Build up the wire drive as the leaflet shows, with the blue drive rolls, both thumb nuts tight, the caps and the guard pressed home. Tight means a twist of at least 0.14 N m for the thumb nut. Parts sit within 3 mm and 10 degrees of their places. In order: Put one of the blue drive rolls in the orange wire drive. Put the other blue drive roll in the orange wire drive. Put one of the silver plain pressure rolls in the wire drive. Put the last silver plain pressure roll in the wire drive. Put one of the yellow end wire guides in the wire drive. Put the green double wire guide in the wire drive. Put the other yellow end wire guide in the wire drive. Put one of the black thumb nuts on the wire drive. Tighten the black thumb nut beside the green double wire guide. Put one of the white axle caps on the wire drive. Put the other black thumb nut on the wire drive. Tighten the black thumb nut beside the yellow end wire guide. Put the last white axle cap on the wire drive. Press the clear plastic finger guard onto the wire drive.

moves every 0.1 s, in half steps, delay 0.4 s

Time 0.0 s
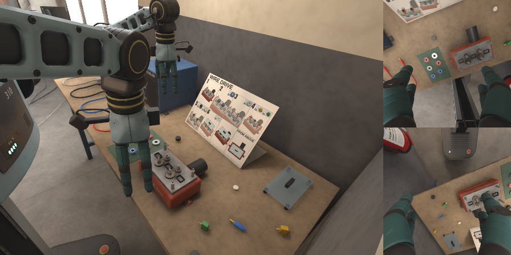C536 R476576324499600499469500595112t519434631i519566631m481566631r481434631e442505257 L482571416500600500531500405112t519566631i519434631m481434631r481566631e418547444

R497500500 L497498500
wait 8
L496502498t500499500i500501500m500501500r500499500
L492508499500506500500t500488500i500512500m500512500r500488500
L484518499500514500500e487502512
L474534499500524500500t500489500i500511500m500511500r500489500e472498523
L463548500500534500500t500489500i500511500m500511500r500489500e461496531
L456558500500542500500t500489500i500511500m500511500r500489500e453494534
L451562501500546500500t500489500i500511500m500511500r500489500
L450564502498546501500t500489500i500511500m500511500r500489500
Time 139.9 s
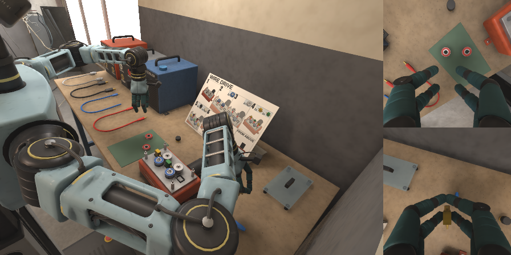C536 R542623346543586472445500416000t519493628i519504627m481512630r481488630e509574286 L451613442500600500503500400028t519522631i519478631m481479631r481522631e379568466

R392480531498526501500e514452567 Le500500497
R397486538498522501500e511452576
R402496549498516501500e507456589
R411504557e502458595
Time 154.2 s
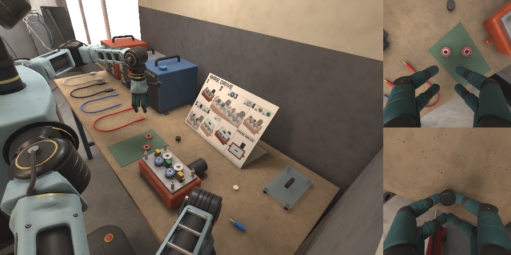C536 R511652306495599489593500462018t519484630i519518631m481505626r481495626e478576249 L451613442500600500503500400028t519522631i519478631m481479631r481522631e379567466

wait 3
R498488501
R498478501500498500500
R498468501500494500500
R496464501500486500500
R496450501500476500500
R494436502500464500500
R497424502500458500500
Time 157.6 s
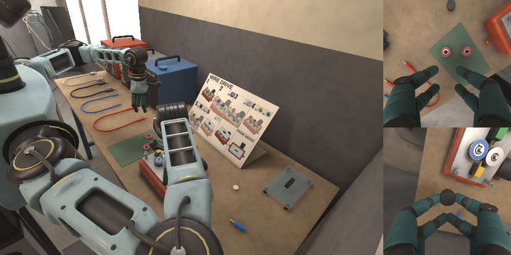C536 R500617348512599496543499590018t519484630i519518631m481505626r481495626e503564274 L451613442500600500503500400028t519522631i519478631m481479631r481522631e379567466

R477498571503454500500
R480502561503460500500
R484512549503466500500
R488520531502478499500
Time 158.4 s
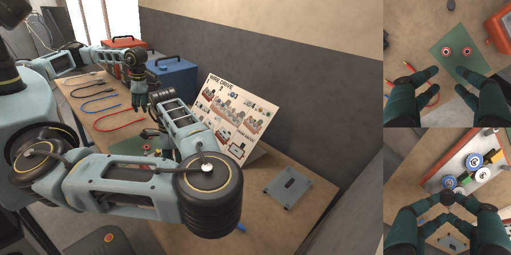C536 R494618369513599503497497600018t519484630i519518631m481505626r481495626e511559294 L451613442500600500503500400028t519522631i519478631m481479631r481522631e379568466

R500518500
R498512501
hold
hold
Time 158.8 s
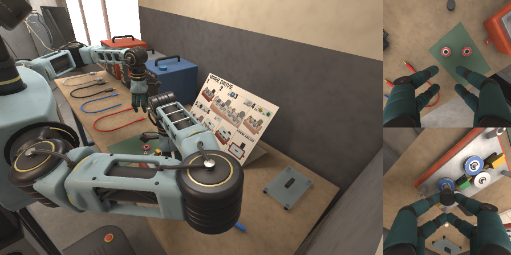C536 R494622370513599504495497600018t519484630i519518631m481505626r481495626e511561296 L451613442500600500503500400028t519522631i519478631m481479631r481522631e379568466

hold
R500500497
R499502496498500501500
R499504496
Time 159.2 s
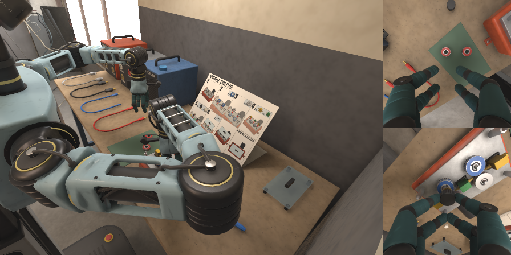C536 R493624370513599504495497600018t519484630i519518631m481505626r481495626e511561296 L451613442500600500503500400028t519522631i519478631m481479631r481522631e379568466

R498504494
hold
hold
hold
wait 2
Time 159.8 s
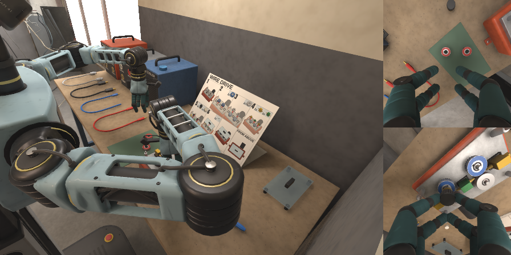C536 R494625370512599503495497600018t519484630i519518631m481505626r481495626e511562296 L451613442500600500503500400028t519522631i519478631m481479631r481522631e379568466

R497502500
R499504498
R499506498
hold
R500504500
hold
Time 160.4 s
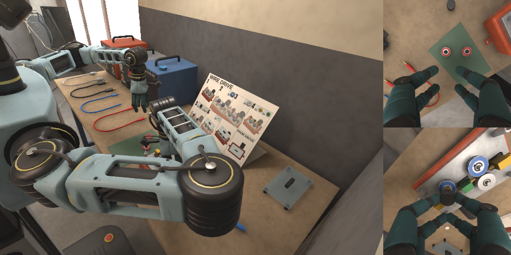C536 R494625370512599503495497600018t519484630i519518631m481505626r481495626e511562295 L451613442500600500503500400028t519522631i519478631m481479631r481522631e379568466

hold
Rt500524489i500460473
hold
hold
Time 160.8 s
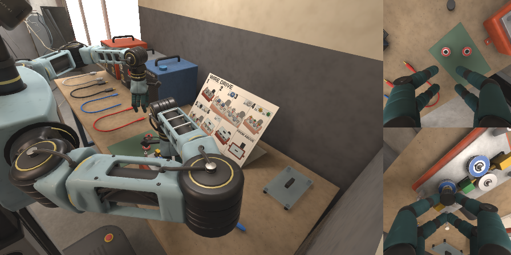C536 R494626370512599503495497600018t519484630i519518631m481505626r481495626e511562296 L451613442500600500503500400028t519522631i519478631m481479631r481522631e379568466

R498502497
R498504497
hold
hold
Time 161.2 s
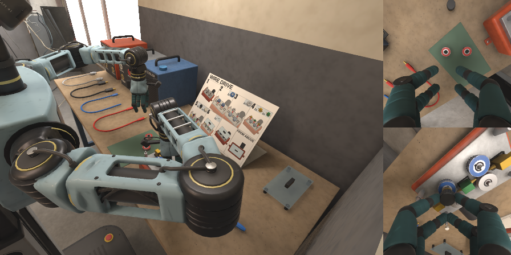C536 R494626370512599503495497600018t519483630i519518631m481505626r481495626e511562296 L451613442500600500503500400028t519522631i519478631m481479631r481522631e379568466

hold
R499500498
hold
hold
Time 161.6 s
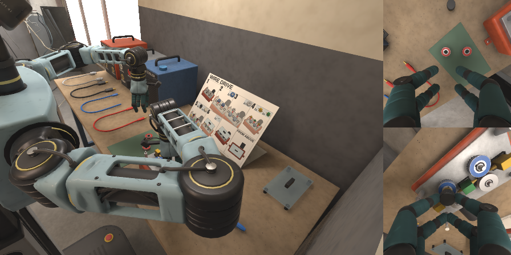C536 R494627370512599503495497600018t519483630i519518631m481505626r481495626e511562295 L451613442500600500503500400028t519522631i519478631m481479631r481522631e379568466

hold
hold
R499498496
hold
hold
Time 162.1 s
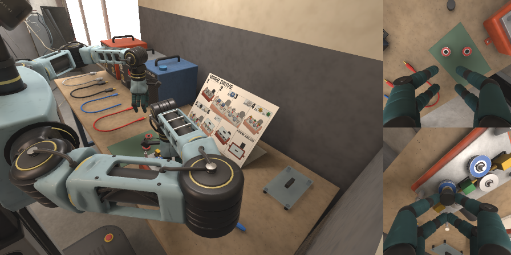C536 R494627370512599503495497600018t519484630i519518631m481505626r481495626e511563296 L451613442500600500503500400028t519522631i519478631m481479631r481522631e379568466

R499502496
R499504496
hold
R499504496
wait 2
R498504494499506498500
R498504494499514498500
